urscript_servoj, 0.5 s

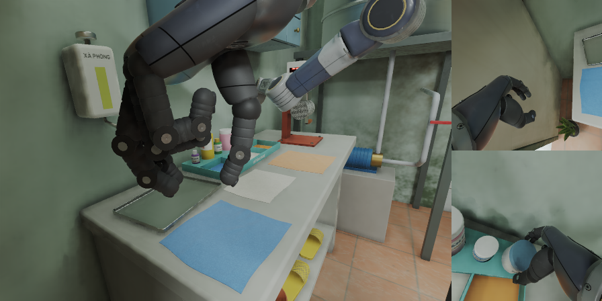R joints 50 60 56 47 -24 -60 -39, 335 -780 89, 0 0 -100, 57 -82 0, 83, tips 15 -3 124, 24 95 126, 6 96 125, -10 40 65, -22 39 59. L joints 41 68 -69 110 42 -95 53, 501 141 244, 0 0 -100, -100 0 0, 31, tips 16 -25 124, 23 -71 125, 6 -72 124, -10 -40 65, -21 -39 58. Torso joints 567. Base. Camera 488 307 312, -4 -96 -29, -100 6 -5
servoj([0.8733, 1.0536, 0.9858, 0.8235, -0.4209, -1.0551, -0.6728]) # right
rq_move(34) # right
set_thumb([0.015, -0.003, 0.124]) # right
set_index([0.024, 0.095, 0.126]) # right
set_middle([0.006, 0.096, 0.125]) # right
set_ring([-0.010, 0.040, 0.065]) # right
set_little([-0.022, 0.039, 0.059]) # right
servoj([0.7081, 1.1803, -1.2105, 1.9240, 0.7343, -1.6640, 0.9226]) # left
rq_move(172) # left
set_thumb([0.016, -0.025, 0.124]) # left
set_index([0.023, -0.071, 0.125]) # left
set_middle([0.006, -0.072, 0.124]) # left
set_ring([-0.010, -0.040, 0.065]) # left
set_little([-0.021, -0.039, 0.058]) # left
set_torso([0.567])
set_base([0.000, 0.000, 0.0000])

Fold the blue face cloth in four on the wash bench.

servoj([0.7409, 1.0732, 0.9904, 1.0904, -0.4460, -1.2708, -0.6802]) # right
set_index([0.024, 0.095, 0.125]) # right
set_little([-0.021, 0.039, 0.059]) # right
servoj([0.7145, 1.1647, -1.2195, 1.9184, 0.7336, -1.6311, 0.8953]) # left
rq_move(145) # left
set_thumb([0.015, -0.019, 0.124]) # left
set_index([0.023, -0.076, 0.125]) # left
set_middle([0.007, -0.076, 0.125]) # left
set_ring([-0.010, -0.040, 0.066]) # left
set_little([-0.021, -0.040, 0.059]) # left
set_base([0.000, 0.000, 0.0004])
